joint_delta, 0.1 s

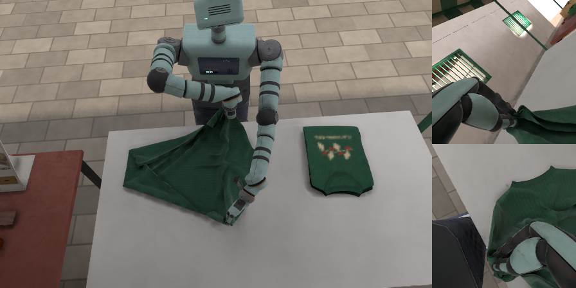R joints 121 27 -93 105 149 -87 96, 282 46 182, -72 -29 -63, 58 23 -78, 0, tips 10 32 105, 18 40 105, 1 42 106. L joints 77 13 -12 26 73 -36 -34, 789 65 114, 42 -27 -87, -73 47 -50, 0, tips 12 -31 106, 18 -41 105, 6 -43 107. Torso joints 215. Base. Camera 1099 70 1284, -49 -5 -87, -5 100 -4

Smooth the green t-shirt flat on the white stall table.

R485501492501449518491500t505527489i497485492m503491495 L499500500501499500501500t503473488i497515493m498511494 B500500500
